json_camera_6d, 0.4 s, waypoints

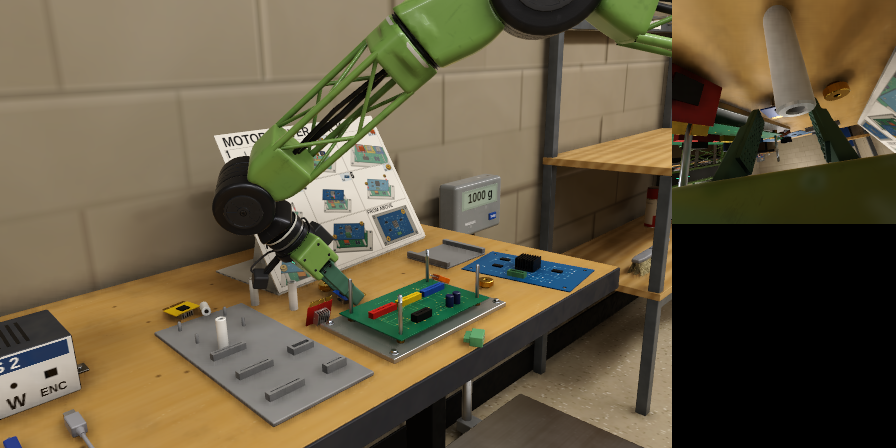R 19 111 903, 61 63 48, -46 -21 86, 56. Base. Camera 1157, -5 -96 -26
{"arm": {"position": [0.019, 0.111, 0.903], "rotation": [-0.643, 0.749, -0.162, -0.459, -0.207, 0.864], "gripper": 0.056}, "base": [0.000, 0.000, 0.000]}

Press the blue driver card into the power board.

{"arm": {"position": [0.021, 0.114, 0.904], "rotation": [-0.644, 0.748, -0.162, -0.459, -0.208, 0.864], "gripper": 0.056}, "base": [0.000, 0.000, 0.000]}
